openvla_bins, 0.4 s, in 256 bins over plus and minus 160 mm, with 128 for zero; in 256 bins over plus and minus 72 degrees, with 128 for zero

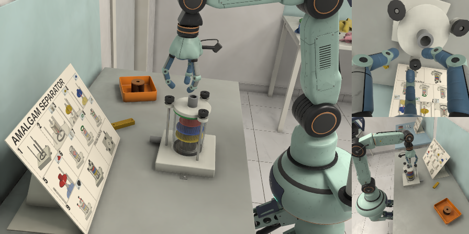R 22 -98 1036, -7 86 51, -39 44 -81, 46, tips 0 -31 147, 27 15 146, -27 15 147. Base. Camera 685, 7 -86 -51

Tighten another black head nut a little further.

106 136 122 133 61 88 82 128 128 128 128 128 128 128 128 128 128 128 128
